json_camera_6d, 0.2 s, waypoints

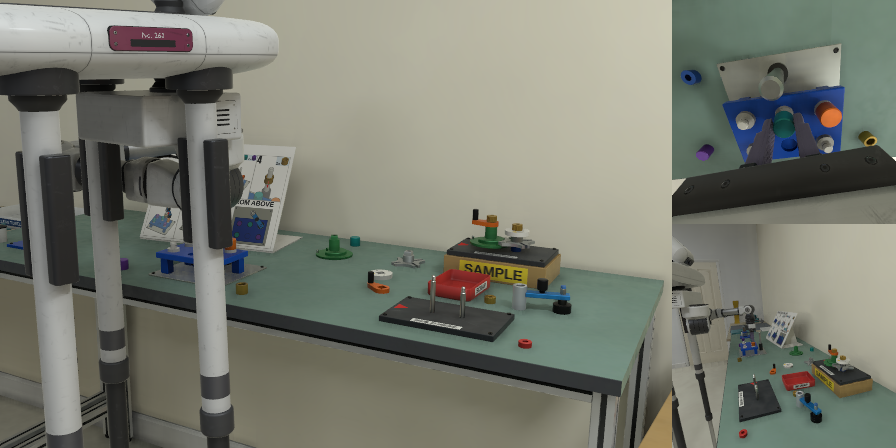R -301 21 1784, -1 98 21, 91 9 -39, 27. Base. Camera 500, 1 -98 -21
{"arm": {"position": [-0.301, 0.021, 1.784], "rotation": [0.406, -0.193, 0.893, 0.914, 0.094, -0.395], "gripper": 0.027}, "base": [0.000, 0.000, 0.000]}

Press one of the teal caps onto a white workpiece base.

{"arm": {"position": [-0.300, 0.026, 1.784], "rotation": [0.406, -0.192, 0.893, 0.914, 0.093, -0.395], "gripper": 0.000}, "base": [0.000, 0.000, 0.000]}
